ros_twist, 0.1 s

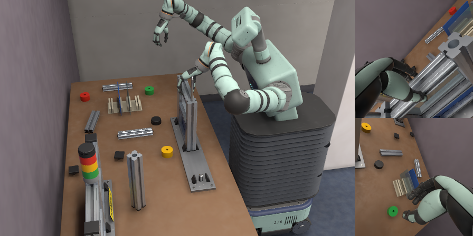R 545 -256 313, -17 -15 -97, 86 46 -22, 22, tips 10 22 104, 18 57 105, 3 56 105. L 496 101 251, 2 1 -100, -100 -2 -2, 34, tips 12 -20 107, 20 -66 108, 2 -67 109. Base. Camera 801 1527 1142, -15 -80 -58, -98 18 0

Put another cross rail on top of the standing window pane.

right_twist: {linear: {x: 0.000, y: 0.000, z: 0.000}, angular: {x: 0.00, y: 0.00, z: 0.00}}
right_gripper: {position: 0.022}
right_thumb: {thumb_x: 0.000, thumb_y: 0.000, thumb_z: 0.000}
right_index: {index_x: 0.000, index_y: 0.000, index_z: 0.000}
right_middle: {middle_x: 0.000, middle_y: 0.000, middle_z: 0.000}
left_twist: {linear: {x: 0.000, y: 0.000, z: 0.000}, angular: {x: 0.00, y: 0.00, z: 0.00}}
left_gripper: {position: 0.028}
left_thumb: {thumb_x: -0.036, thumb_y: 0.250, thumb_z: 0.026}
left_index: {index_x: 0.011, index_y: -0.135, index_z: 0.004}
left_middle: {middle_x: -0.010, middle_y: -0.129, middle_z: 0.017}
cmd_vel: {linear: {x: 0.000, y: 0.000}, angular: {z: 0.00}}
